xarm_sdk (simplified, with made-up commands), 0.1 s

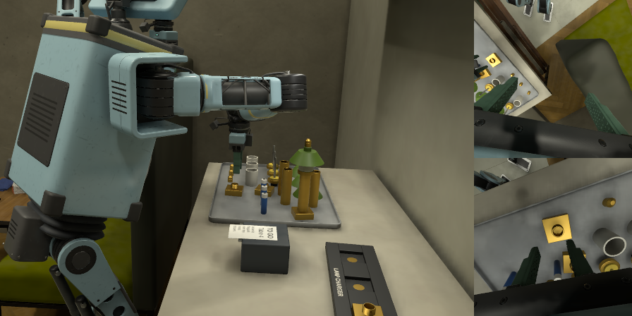R 443 -60 918, 0 -1 -100, 73 69 -1, 44. L 353 249 1213, 0 0 -100, 0 100 0, 110. Base. Camera -516 -1195 1382, 62 73 -28, 77 -64 4
right.set_servo_cartesian([443.0, -60.4, 918.0, -179.7, 0.2, 133.4])
right.set_gripper_position(337)
left.set_servo_cartesian([353.4, 248.9, 1212.8, 180.0, 0.0, 180.0])
left.set_gripper_position(850)
base.move(0.0, 0.0, 0.0)

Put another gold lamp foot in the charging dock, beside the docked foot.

right.set_servo_cartesian([449.6, -52.0, 898.6, -180.0, 0.3, 133.3])
right.set_gripper_position(321)
left.set_servo_cartesian([353.5, 249.0, 1212.5, 180.0, 0.0, 180.0])
base.move(0.0, 0.2, 0.0)
